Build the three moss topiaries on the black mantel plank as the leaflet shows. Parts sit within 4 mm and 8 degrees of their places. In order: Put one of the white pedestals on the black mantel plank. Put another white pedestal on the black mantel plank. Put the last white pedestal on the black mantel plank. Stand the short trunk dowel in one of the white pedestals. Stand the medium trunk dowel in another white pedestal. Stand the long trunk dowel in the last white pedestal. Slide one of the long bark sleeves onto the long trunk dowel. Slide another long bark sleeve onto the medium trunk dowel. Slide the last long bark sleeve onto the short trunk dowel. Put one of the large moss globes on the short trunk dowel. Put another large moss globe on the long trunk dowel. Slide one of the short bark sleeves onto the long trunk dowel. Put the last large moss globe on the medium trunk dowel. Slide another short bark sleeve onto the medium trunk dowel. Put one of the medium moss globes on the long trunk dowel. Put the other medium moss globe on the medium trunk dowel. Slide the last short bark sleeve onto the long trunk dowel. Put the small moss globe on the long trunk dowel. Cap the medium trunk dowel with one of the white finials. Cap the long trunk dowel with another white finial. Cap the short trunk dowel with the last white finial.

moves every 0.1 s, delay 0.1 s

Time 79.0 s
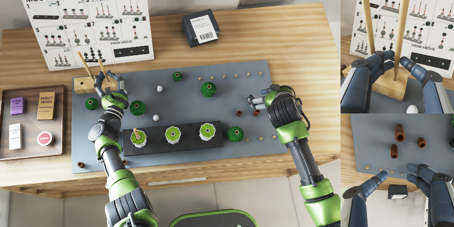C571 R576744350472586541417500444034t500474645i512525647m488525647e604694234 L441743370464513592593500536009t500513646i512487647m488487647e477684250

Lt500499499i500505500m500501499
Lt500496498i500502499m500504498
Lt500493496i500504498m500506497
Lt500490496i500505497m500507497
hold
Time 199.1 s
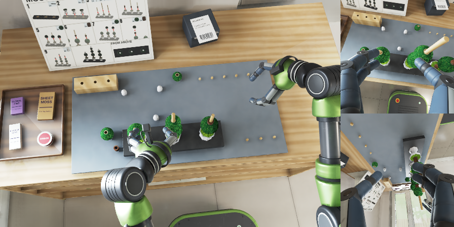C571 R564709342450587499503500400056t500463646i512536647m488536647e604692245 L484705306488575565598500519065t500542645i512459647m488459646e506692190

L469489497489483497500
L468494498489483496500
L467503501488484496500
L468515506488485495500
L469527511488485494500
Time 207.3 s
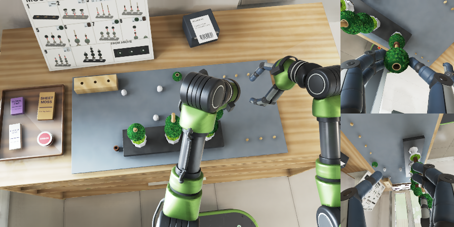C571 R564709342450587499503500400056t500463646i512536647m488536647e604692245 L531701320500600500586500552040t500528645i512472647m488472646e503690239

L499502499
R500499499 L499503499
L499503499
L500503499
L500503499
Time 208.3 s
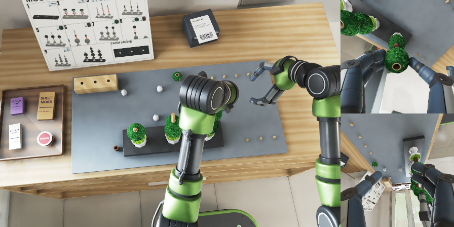C571 R564709342450587499503500400056t500463646i512536647m488536647e604692245 L531704321500600500586500552040t500528645i512472647m488472646e502691237

hold
hold
hold
L500502498
L500506498
L500510499
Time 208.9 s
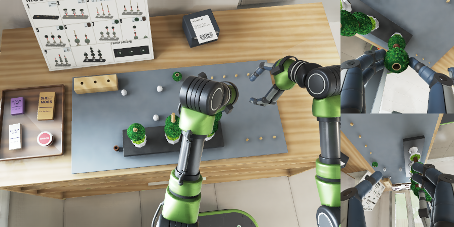C571 R564709342450587499503500400056t500463646i512536647m488536647e604692245 L531706321500600500586500552040t500528645i512472647m488472646e502691236

L500513499
L500514499
L500515499
L500514499
L500511499
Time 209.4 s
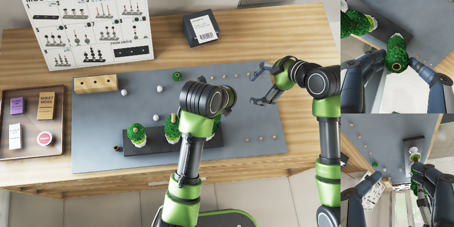C571 R564709342450587499503500400056t500463646i512536647m488536647e604692245 L531712321500600500586500552040t500528645i512472647m488472646e502692234

L500508499
L500505499
hold
hold
hold
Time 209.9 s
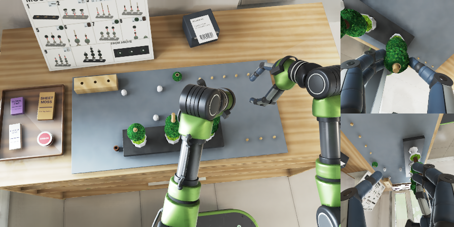C571 R564709342450587499503500400056t500463646i512536647m488536647e604692245 L531715321500600500586500552040t500528645i512472647m488472646e501692233

Lt500495499i500505499m500504499
Lt500498500i500502500m500501500
Lt500501500i500499500m500499500
Lt500502500i500498500m500498500
Lt500503500i500496500m500496500
Lt500504500i500495500m500495500
Lt500510500i500490500m500490500
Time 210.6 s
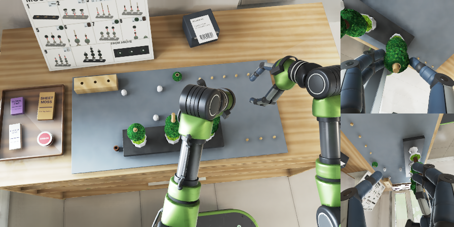C571 R564709342450587499503500400056t500463646i512536647m488536647e604692245 L531715321500600500586500552045t500531645i512469647m488469647e501692233

hold
Lt500507500
hold
L500499499
R499500502 L499494500
R498500505 L498487502
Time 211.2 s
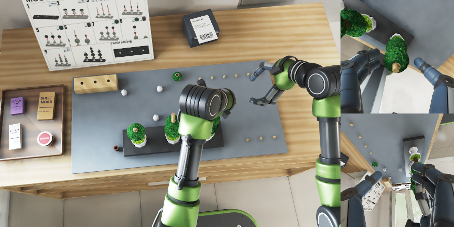C571 R564709342450587499503500400056t500463646i512536647m488536647e604692245 L531715321500600500586500552063t500541645i512460647m488460647e501692233

R497500510 L495479506501499499500
R497500513 L490474510500497499500
R496501514 L478473517500493500500
R494502514 L468475524500488500500
R493501513 L461477530500485500500
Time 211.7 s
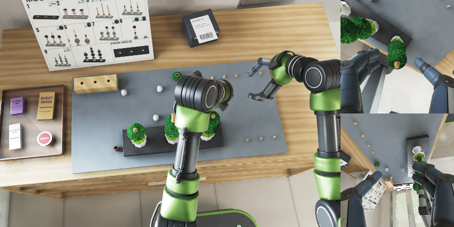C571 R562710347450587499503500400056t500463646i512536647m488536647e603690250 L526705326500600500583500556064t500541645i512460647m488460647e501690241

R491502513500501500500t500501500i500499500m500499500 L458480531500484500500t500496500i500504500m500504500
R486503516 L454486524500484500500t500488500i500512500m500512500
R480505519 L450495512500483501500t500488500
R472506520501501500500 L449505497500484501500t500489500i500512500m500512500
R467507519 L449513485501486501500t500496499i500503499m500503499
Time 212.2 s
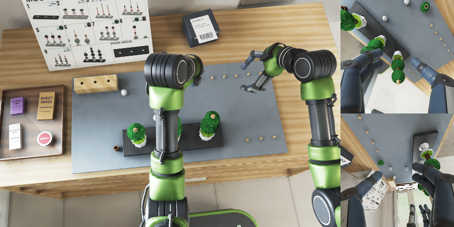C571 R557712354450587499502500400055t500463646i512535647m488535647e601688256 L508699336501600500567500574047t500532646i512468647m488468647e497687248

R463508518501501500500 L450517478501487500500t500497500i500504500m500503500
R462509517 L451519475500487500500t500498499i500503499
R462510517500502500500 L452520476500487500500t500494499i500505499m500504500
R462511517 L452520477500487501500t500499500i500501500m500501500
R462509518 L453520478500487501500t500496499i500503499m500503499
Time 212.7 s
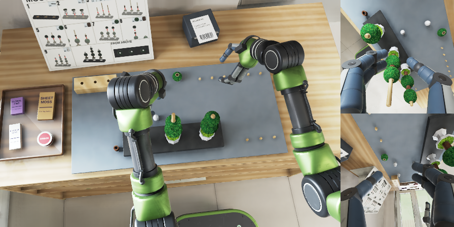C571 R541716363450587499501500400054t500463646i512535647m488535647e594684264 L485707328501600500550499587034t500526645i512475646m488474647e492691237

R462508518501501500500 L454520478500486501500t500502501i500499500m500500501
R463508518 L456521478500486501500i500499500m500500501
R464510517501502500500 L459522478500486501500m500499501
R464509517 L464522478500485500500
R466508517 L469523479500485500500
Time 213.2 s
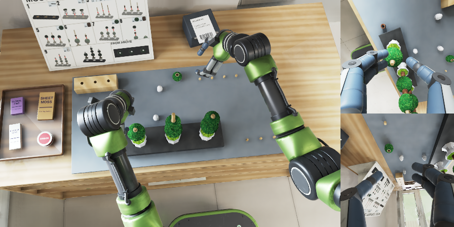C571 R523721371450587500499500400054t500463646i512535647m488535647e585676274 L464717318500600501530499595033t500525645i512476646m488475647e490693227

R468506515 L474521481500486501500
R473506513501501500500 L478519483500488501500
R478504509 L485514487500491501500
R486503506 L490509490500493500500
R493501503 L495504495
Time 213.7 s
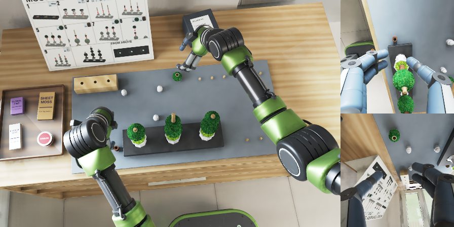C571 R508725379450587501497500400054t500463646i512535647m488535647e575664284 L451727310500600501509499600034t500526646i512475646m488475647e492694220

hold
hold
hold
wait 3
R502498499 L502499499
hold
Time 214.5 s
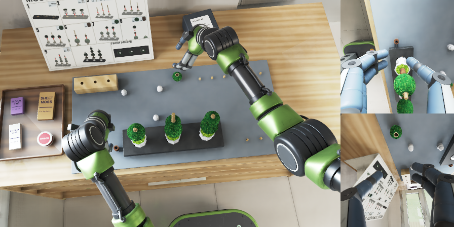C571 R506725380450587502497501400054t500463646i512535647m488535647e574663285 L450728309500600501506499600034t500526646i512475646m488475647e492694219

hold
hold
R501499498
R501503498e499502502 L501503499e499504502
R501510498e499509502 L501510499e499511502
R501518499e499516502 L501518499e499519501
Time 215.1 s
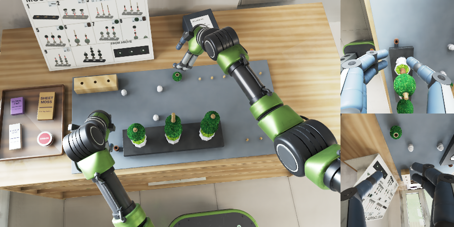C571 R507726379450587502497501400054t500463646i512535647m488535647e574663285 L450728309500600501506499600034t500526646i512475646m488475647e492694219

R501525499e499520503 L501526499e500523501
R501528499e499521503 L501528499e500524500
R501528499e499521503 L501528499e500524500
R501524499e499522502 L501524499e500524501
R501522499e500523502 L501522499e499524502
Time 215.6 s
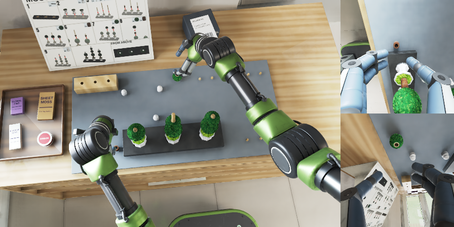C571 R507738379450587502497500400054t500463646i512535647m488535647e574673285 L450741309501600500506500600034t500526646i512475646m488475647e492704219

R502522499e500523502 L501522499e499524502
R502524499e500522502 L501523499e499524502
R501523499e500522502 L501523499e499524502
R501521499e500523501 L501521499e499524502
R501516499e500524500 L501517499e498524503
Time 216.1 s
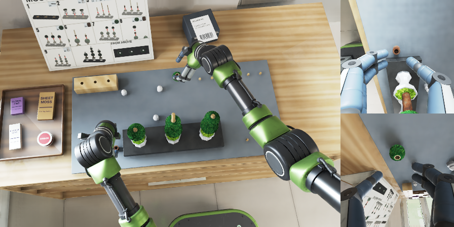C571 R507749380450587502497501400054t500463646i512535647m488535647e574684285 L450751309501600500506500600034t500526646i512475646m488475647e492715219

R501509498e500516500 Le498516503
L501503500
hold
L501500499
hold
hold
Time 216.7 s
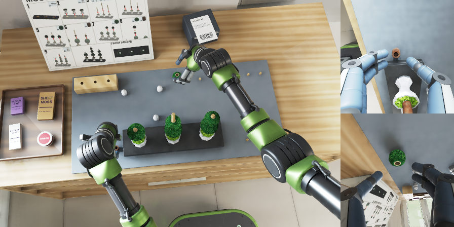C571 R507752379450587502497501400054t500463646i512535647m488535647e574691285 L450755309500600501506499600034t500526646i512475646m488475647e492721219

R501503500 L501504499
R501508500 L501508499
R500513499 L501511499500500501500
R500516499500501501500 L501512499
R500517499 L501512499
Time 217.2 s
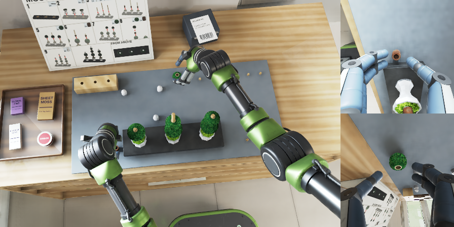C571 R506756380450587502497500400054t500463646i512535647m488535647e574690286 L450758309500600500506500600034t500526646i512475646m488475647e493721219

R501515500 L501511500
R501511500500500500500 L501509500
R501507499 L500507500500500500500
hold
R501500498500500500500
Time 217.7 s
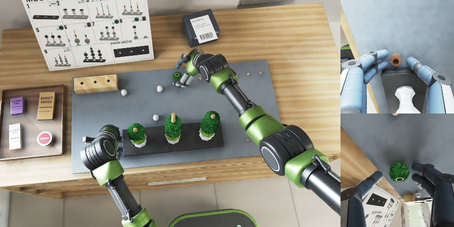C571 R506762380450586502497500400054t500463646i512535647m488535647e572686289 L450763309500600500506500600034t500526646i512475646m488475647e493722218

hold
Rt500505500i500495500m500495500 Lt500495500i500504500m500506499
hold
Rt500505500i500495500m500495500 Lt500495500m500506499
Rt500506500i500495500m500495500 Lt500495500i500504500m500505500
Rt500506500i500495500m500495500 Lt500495500i500504500m500504500
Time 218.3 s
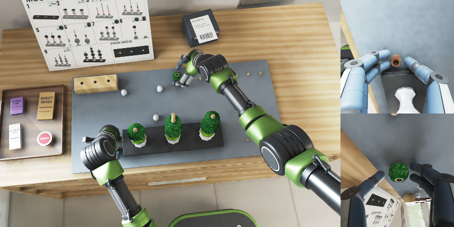C571 R506762380450587502497500400044t500469646i512531647m488530647e572686289 L450763309500600500506500600023t500520646i512479646m488481646e493722218

Rt500506500i500495500m500495500 Lt500495500i500504500m500504500
Rt500506500i500495500m500495500 Lt500495500i500504500m500505500
Rt500506500i500495500m500495500 Lt500495500i500504500
Rt500506500i500495500m500495500 Lt500495500i500504500m500504500
Rt500501500i500495500m500499500 Lt500499500i500504500m500505500
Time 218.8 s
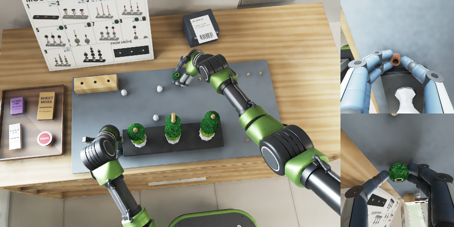C571 R506762380450587502497500400032t500477646i512526647m488524647e572685289 L450763309500600500506500600012t500514646i512484646m488486647e493722218

Rt500502499i500499499m500498499 Lt500498499i500501500m500502500
Rt500506498i500496499m500496499 Lt500494497i500503498m500504498
Rt500510497i500494498m500493498 Lt500491496i500504498m500505497
hold
Li500505499m500506498
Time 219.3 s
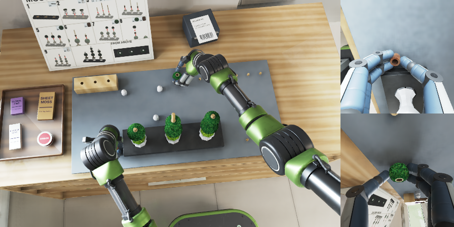C571 R506762380450587502497500400029t500478646i512526647m488524647e572685289 L450763309500600500506500600009t500512645i512485646m488487646e493722218

Rm500493498
R502497499t500505498i500495499m500495499 L501497499t500494498m500507498
R502491499e499490502 L501492499i500505498e499492501
R501483499e499480503 L501483499e499484501
R501474499e499475502 L501475499e499477502
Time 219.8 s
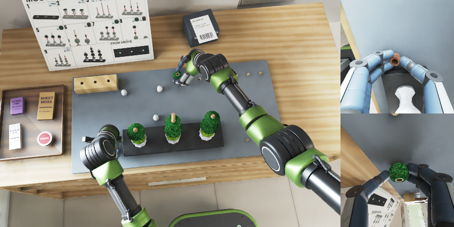C571 R506760380450587502497500400029t500478645i512526647m488524647e572685288 L450761309500600500506500600009t500512645i512485646m488487647e493721218

R501468498e501478499 L501469499e499475503
R501470498e501477499 L501470499e499475502
R501472498e500475501 L501472500e499475502
R501475498e499472502 L501476500e499475502
R501474499e499472502 L501475500e499475502
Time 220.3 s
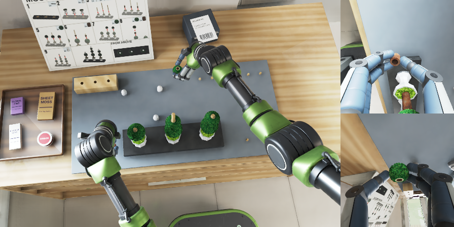C571 R506748380450587502497500400029t500478645i512526647m488524647e573675288 L450749309500600500506500600009t500512645i512486646m488487647e493710218

R501475499e499472502 L501475499e499475501
R502475499e499472502 L501475499e499476501
R502479498e498470504 L501480499e500475500
R502486498e498474505 L501487499e500482500
R501494498e498484505
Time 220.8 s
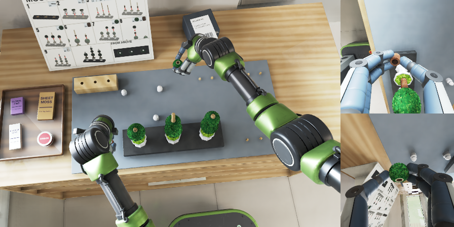C571 R506737380450587502497500400029t500478645i512526647m488524647e572661288 L450738309500600500506500600009t500512645i512486646m488487647e493697218

Re499494503
L501499499
hold
hold
R508490494500499500500 L506487500500502500500
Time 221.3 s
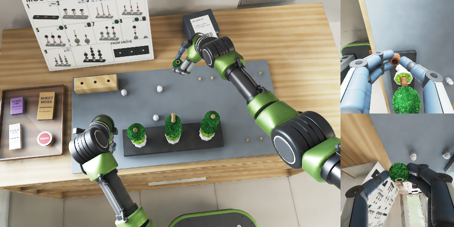C571 R506737380450587502497500400029t500478645i512526647m488524647e572660289 L450738309500600500506500600009t500512645i512486646m488487647e493696218

R515480489500498500500 L511474501500505500500
R523468482500497500500 L516459504500507500500
R528460477500496500500t500506499m500494499 L521449505500509500500
R531456475500495500500t500507498i500494498m500493498 L524444506500510500500
R532456476500495500500t500508498 L527444505499511500500
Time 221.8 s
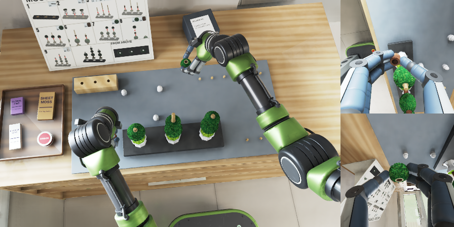C571 R516723373450587500501501400029t500478645i512525646m488523647e581676277 L457721311500600500517500598009t500512645i512486646m488487646e492696222

R531459474499494501500 L532448506499511500500
R530463471499494500500i500494499 L538453507499512500500
R527471466499494500500 L544459506498512499500
R524478463499495500500 L548464506497512499500
R521485460499495500500 L551467506497512499500
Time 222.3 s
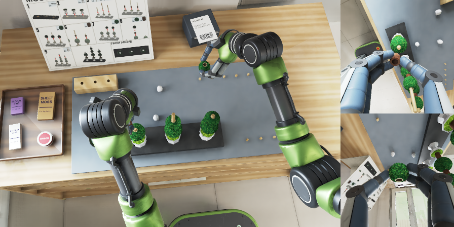C571 R529708359450587496509501400029t500478645i512525646m488523647e589684267 L474700314499600498535502594009t500512645i512486646m488487646e490694232

R518488460499495500500 L552469507497512499500
R517490459499495500500 L552471507497512499500
R515490460499495500500 L550476506497511500500
R514491463500495500500 L541487504498508500500
R513492468500496500500 L530499502499505500500
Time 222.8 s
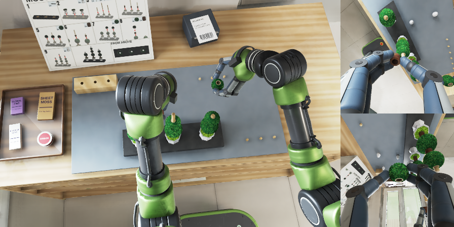C571 R536703341451587492516500401029t500478645i512525646m488523647e595691254 L497689318498600494551506586009t500512645i512486646m488487646e494691243

R510494475 L519506501500502499500
R507496482499498500500 L512507499
R504498490t500505499i500496499m500495499 L506505499
hold
R500499499
